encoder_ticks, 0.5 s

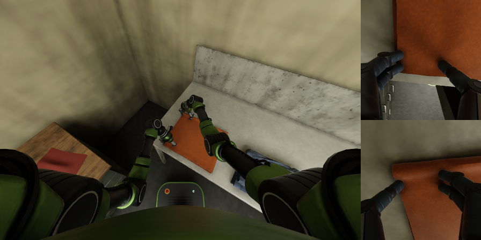R joints -12 33 51 32 -60 122, 680 -49 23, 0 -3 -100, -51 -86 2, 56, tips 0 -37 145, 12 36 147, -12 36 146. L joints -10 1 97 42 -106 80, 435 85 23, 2 -4 -100, -46 -89 3, 55, tips 0 37 145, 12 -36 146, -12 -36 146. Torso joints 690. Base. Head 0 57. Camera 103 0 862, 54 0 -84, 0 -100 0
1915,2426,2631,2409,1368,3435,56,0,-37,145,12,36,147,-12,36,146,1939,2058,3147,2521,844,2963,55,0,37,145,12,-36,146,-12,-36,146,690,0,0,2048,2047,2701

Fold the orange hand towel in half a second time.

1918,2422,2630,2412,1369,3429,31,0,-19,142,12,22,144,-12,22,144,1934,2058,3142,2523,850,2965,31,0,19,142,12,-22,144,-12,-22,144,690,0,0,2048,2049,2701
